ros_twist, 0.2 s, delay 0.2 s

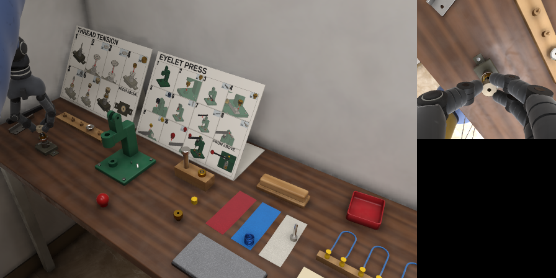R 535 309 99, 1 0 -100, 83 -56 0, 12, tips 0 -17 176, 15 13 177, -15 21 177. Base. Camera 103 -750 763, 63 51 -58, 63 -78 0

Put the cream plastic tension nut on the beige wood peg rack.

twist: {linear: {x: -0.002, y: 0.002, z: 0.001}, angular: {x: -0.01, y: 0.01, z: 0.67}}
gripper: {position: 0.000}
thumb: {thumb_x: 0.000, thumb_y: 0.000, thumb_z: 0.000}
index: {index_x: 0.000, index_y: 0.000, index_z: 0.000}
middle: {middle_x: 0.000, middle_y: 0.000, middle_z: 0.000}
cmd_vel: {linear: {x: 0.000, y: 0.000}, angular: {z: 0.00}}
